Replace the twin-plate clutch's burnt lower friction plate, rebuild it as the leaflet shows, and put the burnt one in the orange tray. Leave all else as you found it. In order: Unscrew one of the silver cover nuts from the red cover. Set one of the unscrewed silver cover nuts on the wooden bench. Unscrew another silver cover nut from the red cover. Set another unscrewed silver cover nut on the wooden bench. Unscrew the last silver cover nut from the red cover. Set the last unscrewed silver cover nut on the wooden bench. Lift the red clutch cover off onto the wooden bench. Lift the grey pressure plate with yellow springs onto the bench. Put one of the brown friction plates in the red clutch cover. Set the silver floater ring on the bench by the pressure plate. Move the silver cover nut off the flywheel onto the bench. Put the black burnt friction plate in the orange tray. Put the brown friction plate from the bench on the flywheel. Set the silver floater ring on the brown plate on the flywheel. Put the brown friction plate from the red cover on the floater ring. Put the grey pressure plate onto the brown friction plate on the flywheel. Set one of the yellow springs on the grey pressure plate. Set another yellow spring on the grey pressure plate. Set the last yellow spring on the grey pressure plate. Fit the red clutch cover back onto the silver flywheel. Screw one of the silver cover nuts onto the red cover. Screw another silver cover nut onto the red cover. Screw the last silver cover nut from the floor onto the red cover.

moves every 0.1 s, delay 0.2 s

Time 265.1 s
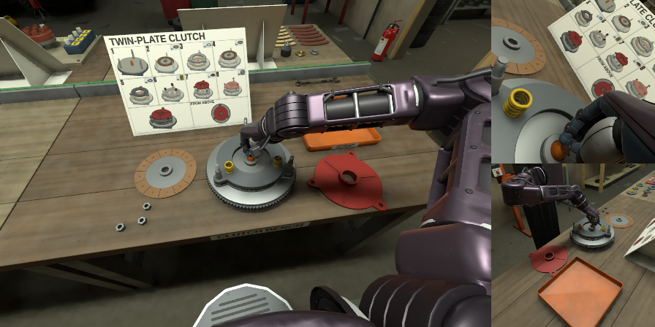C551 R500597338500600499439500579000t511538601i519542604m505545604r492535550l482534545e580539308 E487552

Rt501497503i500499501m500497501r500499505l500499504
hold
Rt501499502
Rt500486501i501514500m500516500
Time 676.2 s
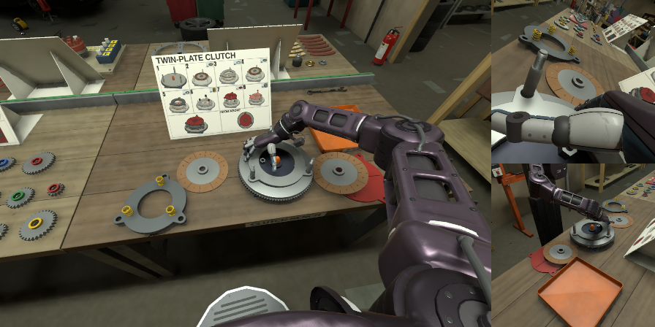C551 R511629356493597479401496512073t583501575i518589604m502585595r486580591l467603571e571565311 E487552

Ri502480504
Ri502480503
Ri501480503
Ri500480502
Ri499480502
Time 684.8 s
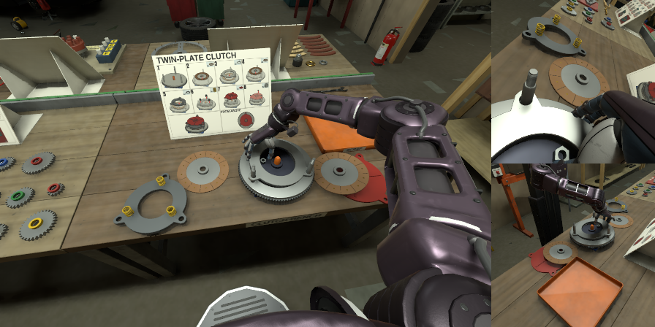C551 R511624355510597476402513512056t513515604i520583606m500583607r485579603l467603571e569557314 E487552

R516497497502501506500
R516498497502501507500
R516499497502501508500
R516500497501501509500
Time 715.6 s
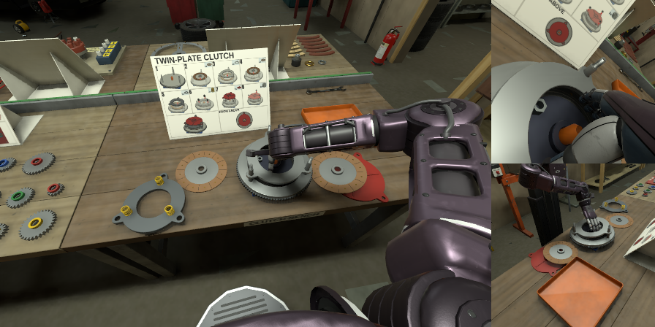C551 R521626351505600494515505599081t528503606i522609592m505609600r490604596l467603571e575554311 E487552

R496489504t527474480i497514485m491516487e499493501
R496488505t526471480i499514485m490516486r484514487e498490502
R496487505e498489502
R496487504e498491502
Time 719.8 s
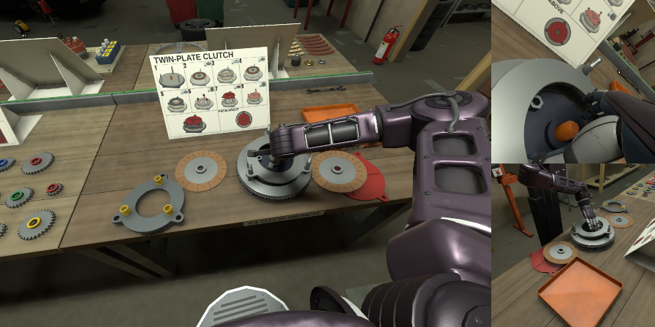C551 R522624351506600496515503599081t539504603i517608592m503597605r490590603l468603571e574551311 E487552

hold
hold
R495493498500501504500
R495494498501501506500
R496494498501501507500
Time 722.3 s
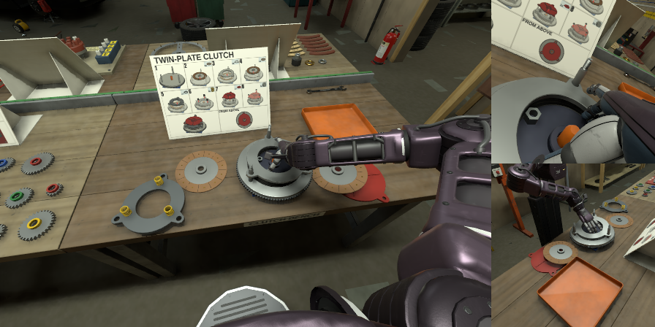C551 R522626352477597507514497599081t538497603i522620581m503596605r490590603l468603571e585555301 E487552

Rt517479483i498494507r499505498
Rt517479484i498489510m500505498r499504498
Rt517479483i499488510m499507496r498506497
Rt517478484i499487509m499509495r497507496
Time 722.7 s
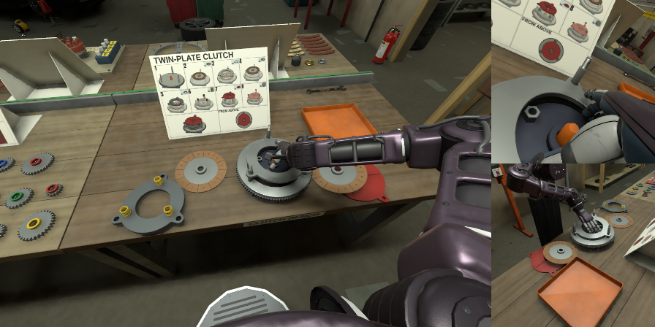C551 R522626352477597507513496599081t540498603i521616587m504600604r490594601l468603571e585555301 E487552

Rm499510495r497508495
Rt516476484m498510495r497509495
Rt518475482m498510495r497509496
hold
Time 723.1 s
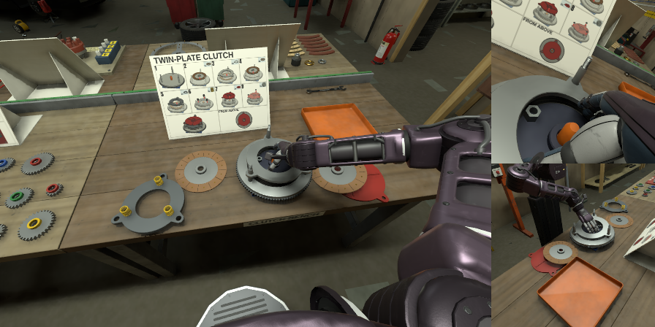C551 R522626352477597506513497599081t540500603i519601599m504602602r489595600l468603571e585555302 E487552

R495494497500500501500
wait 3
R495494497499501501500
R495494497498501501500
R494494497498502501500
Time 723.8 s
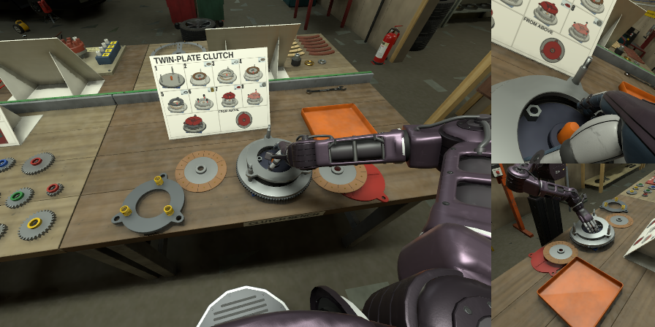C551 R522626352477597506513497599081t540500603i519600599m504603602r489596600l468603571e585555302 E487552

R494494497497503500500t518477484m499499501r500500501
R494494497496503500500t522478481r500499501
R494494497496503500500t526480479m497498502r499498502
R493494495495504500500t528482478m496500501
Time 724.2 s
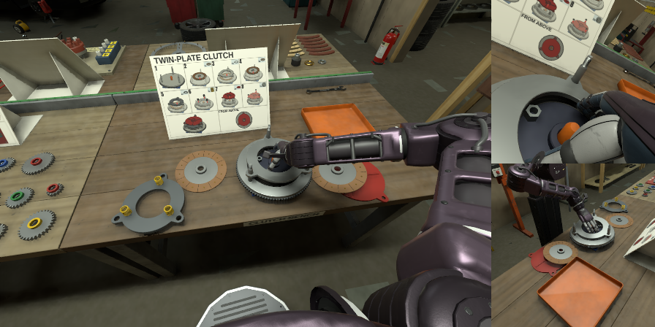C551 R522626352479598504516499599081t538499604i519600599m505602603r489596600l468603571e584555303 E487552

R492493495495504500500t528482477m496502500r498501500
R491492496495504501500t527480477m498504498r497504498
R490492497495504501500
R490493497494505501500
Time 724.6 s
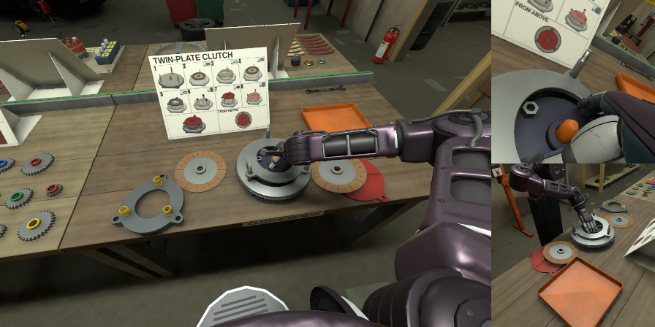C551 R522627351482598500520504598081t540499602i519600599m502601604r489594602l468603571e581554304 E487552

R490493497494505501500t516476485m502503498r500503498
R490493497494505501500t514474485m503503497r500503497
R491493498494504501500t512473484r501503497
R492494497495503501500t517474483m503504497
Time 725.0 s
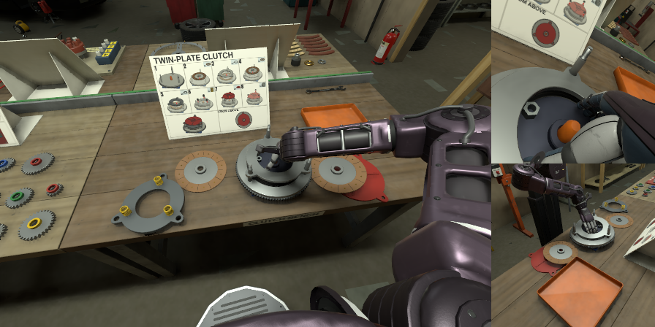C551 R521627351484599495526509596081t538500603i519600599m504602603r489596600l468603571e579554307 E487552

R492494497496502501500t525476479m501506497r501502499
R493494497496502502500t529478477m498507498r500501501
R492494497497502502500
Rt520477483m495500501r498498502
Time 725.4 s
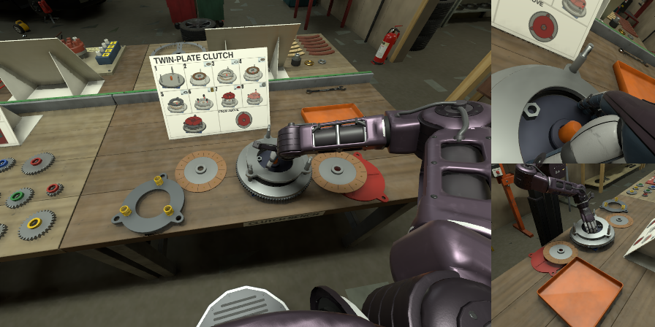C551 R521627351485599492530512595081t537500604i519600599m507602602r490597598l468603571e578553308 E487552

Rt519476483m492498502r498497502
Rm490497502r499498501
R494494497t523476481m489497501
R495495497497501503500t526476478m491496500
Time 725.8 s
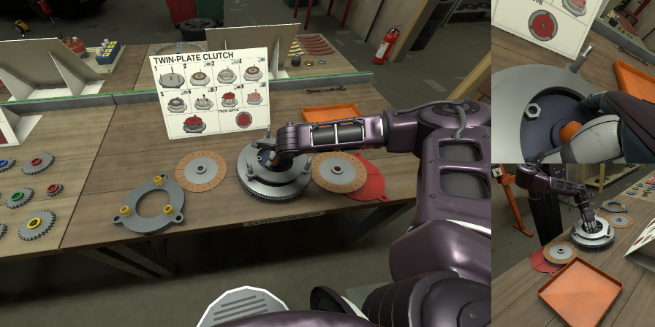C551 R521627351486599492530512594081t538501604i519600599m504603603r488596601l468603571e577553308 E487552

Rt525475478m495497499
hold
Rt508475488m500513494r499514492
Rt509475487m500518490r498518490
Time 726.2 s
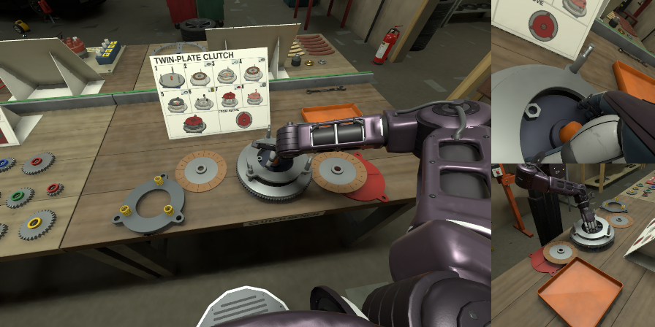C551 R521627352486599492530512595081t539500603i519600599m500600603r488595601l468603571e577553309 E487552

R494494497m500518490r497517489
Rt512473485m501518489r496517488
Rt514471484m501518488r494516488
Rt514470483m501518488r493516488
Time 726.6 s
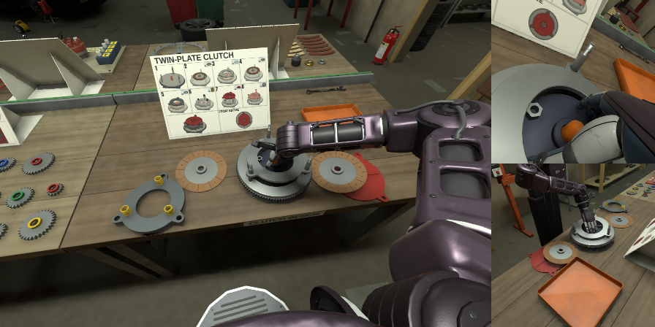C551 R521627351484598490531515594081t537504604i519600599m500606601r488602598l468603571e577553309 E487552

Rt514468483m501517487r491516487
Rt512467483m501517487r490515487
hold
hold
Rt507471488i501507496m500517487r497516487
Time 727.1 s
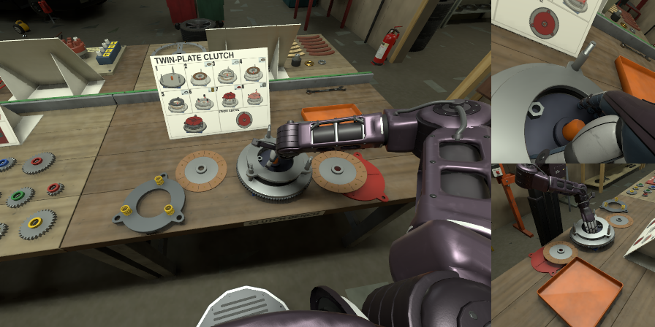C551 R520627351484598489532516594081t536505605i519600599m499609600r488604597l468603571e578553309 E487552

Rt506472489i502512492m501517487
Rt505473490i502511492r496516487
Rt505473490i501508493m502517487r495516487
Ri501506494m503517487r494515487
Rt505471490m503517486r493515486
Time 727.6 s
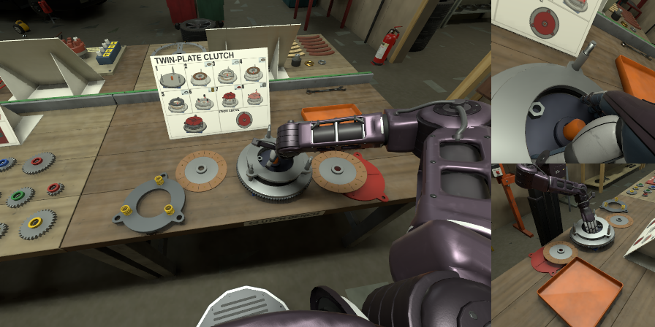C551 R520627351483598488532517593081t535507605i521610592m499611599r488606596l468603571e578553309 E487552

Rt504469489i502506494m504517486r493513488
hold
hold
R499494501503498498500
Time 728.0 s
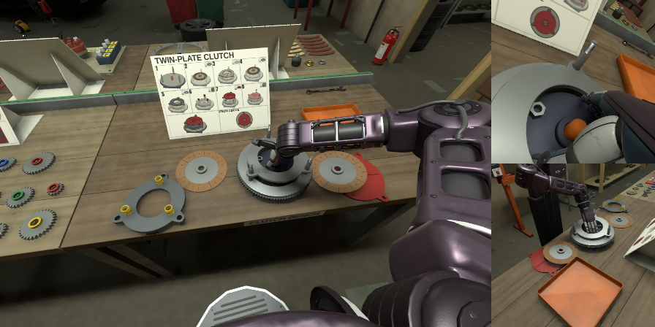C551 R520627351482598488532518593081t534507605i521610592m499612599r487607596l468603571e578553309 E487552

R499493501504498498500
R499493501504499498500
R499492501504499497500
R499492501504498497500
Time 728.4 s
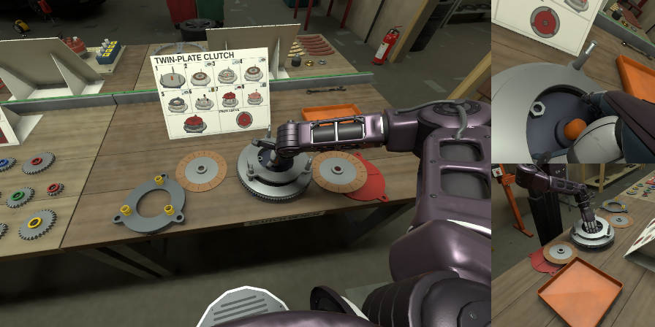C551 R520626351484598489532516593081t534507605i521610592m500612599r487607596l468603571e578553309 E487552

R499492501504498498500
R499492501504499498500
R500493501504499498500
R500492501
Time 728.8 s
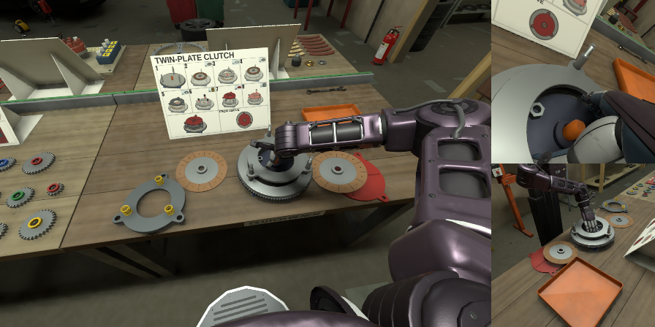C551 R520626351487599491532513594081t534507605i521611592m501613599r487607596l468603571e577553310 E487552

R500492500503499498500
R500492500503499498500
R500492500503499498500
hold
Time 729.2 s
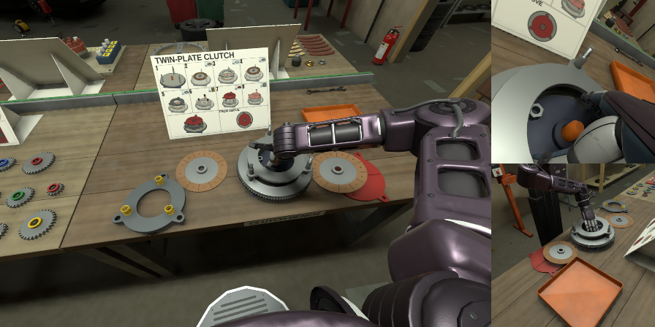C551 R521625351489599493533510594081t534507605i522611591m501613599r487607596l468603571e577553310 E487552

hold
hold
R500493501501499498500
R499493501
R499493500501499497500
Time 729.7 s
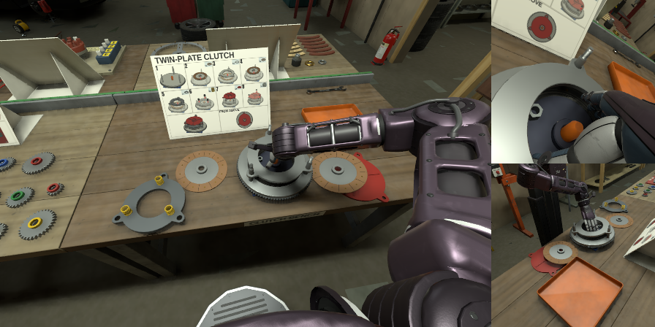C551 R521625351490599493533509594081t535507605i522611591m502613599r487607596l468603571e576553310 E487552

R499493500500498497500
R499493500500498497500e497494502
R499493500500499497500e497493502
R499493501500499497500e496492503
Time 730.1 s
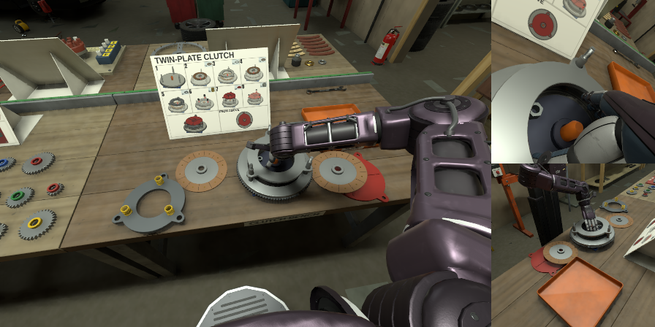C551 R521625351494599492532510594081t535508605i522612591m502613599r487607596l468603571e575552311 E487552

R499494501500499497500e496491503
hold
hold
hold
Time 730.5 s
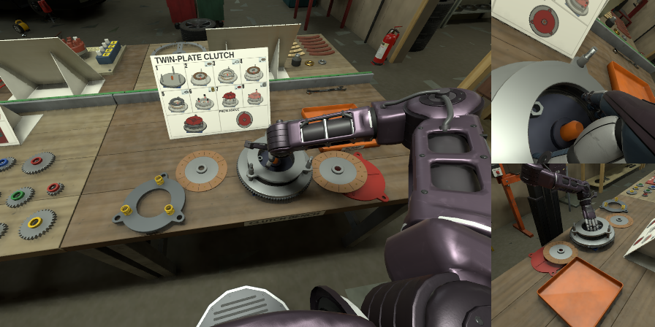C551 R521625351497599490533510594081t535508605i522612591m502613599r487607596l468603571e573551312 E487552

R499494500501499499500
R499494500500499499500
R499493500499499499500
R499493500499499498500
R499492500499499498500
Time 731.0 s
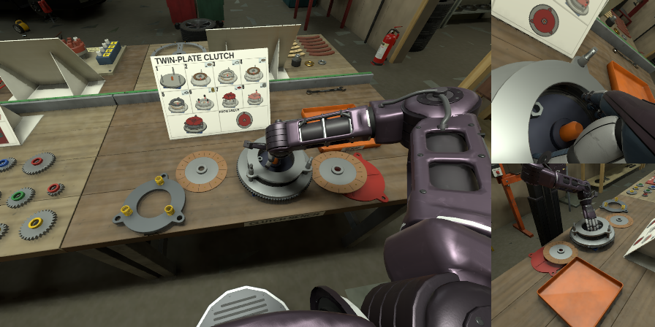C551 R521625351498599488533512594081t535508605i522612590m503614599r487607596l468603571e572550313 E487552

R499493500499499498500
R499492500499499498500
R499493500499499498500
R499493500
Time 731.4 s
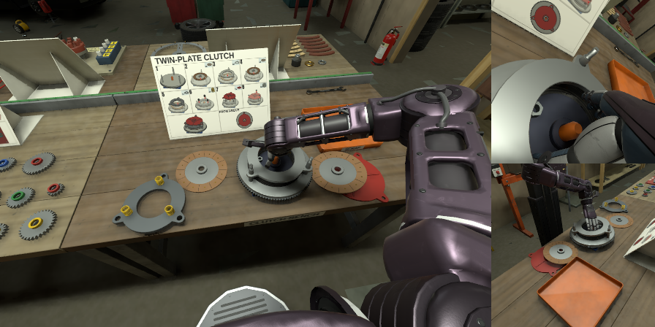C551 R521625351500599486534514593081t535508605i522613590m503614598r487607596l468603571e571550313 E487552

hold
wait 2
R499494500501499499500
R499493499500499499500
R499492499e494484502
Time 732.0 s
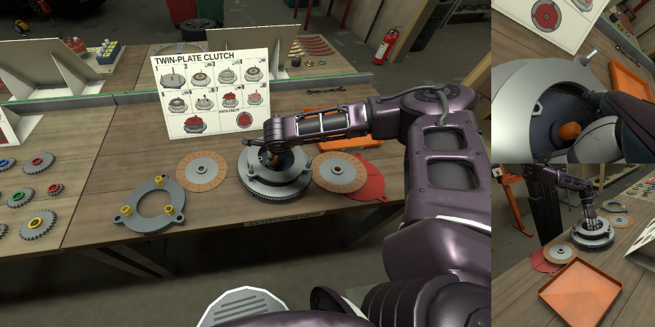C551 R521624351501599484534515593081t535508605i522613590m503614598r487607596l468603571e571549314 E487552

R499492499500499499500e495485502
R498492499
hold
R499493499
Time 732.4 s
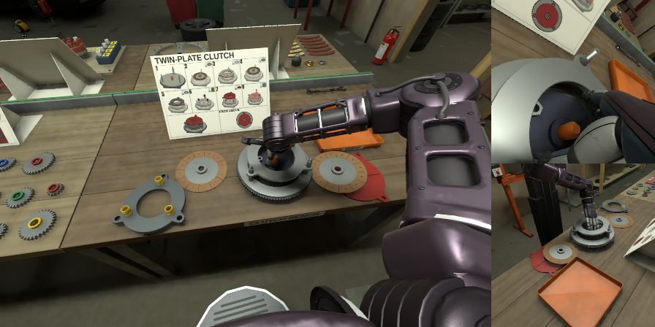C551 R521623350502598483534516593081t534508605i522613590m503615598r487608596l468603571e569545314 E487552

R499492499
R499492499
R499492499
R500493499
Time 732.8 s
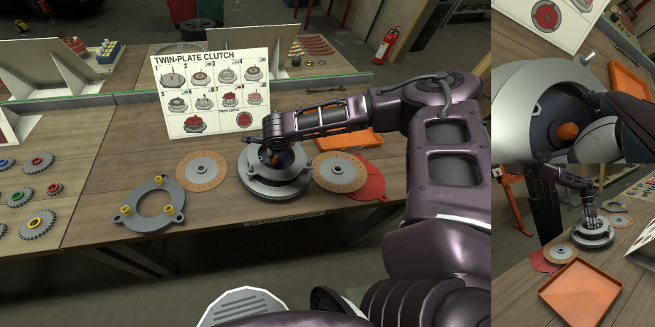C551 R520622351502598483534516593081t534508605i522613590m503615598r487607596l468603571e569545314 E487552

R500489499
R499489499
R499490499
hold
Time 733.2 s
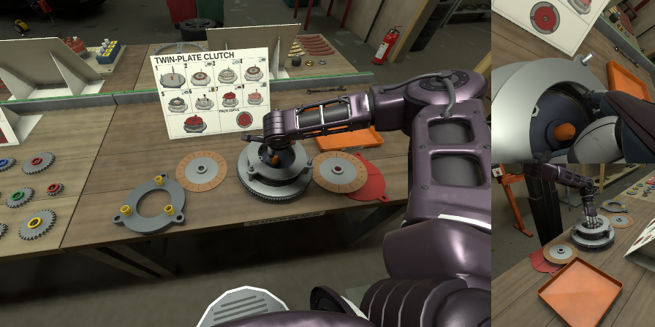C551 R520620350501598483534516593081t534508605i522613590m503615598r487607596l468603571e570544314 E487552

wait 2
R499494499
R499493499
R499492499
R499492499e498492500
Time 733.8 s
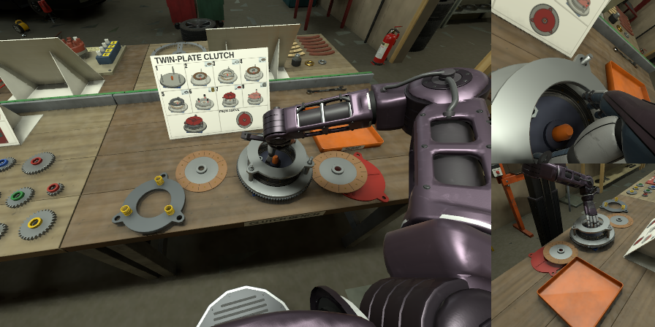C551 R520619350502598483534516593081t534508605i522613590m503615598r487607596l468603571e570543314 E487552

R499491499e496490501
R499491499e497490500
R500492499e498493500
R500493499e500496499
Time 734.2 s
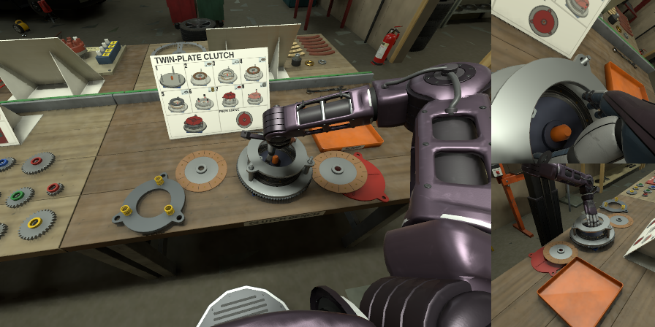C551 R520618350502598483533516593081t534508605i522613590m503615598r487607596l468603571e569541314 E487552

R500492500500499499500e499497500
R500493499499499498500e498498500
R499493499e497497501
R499493499500499498500e497497501
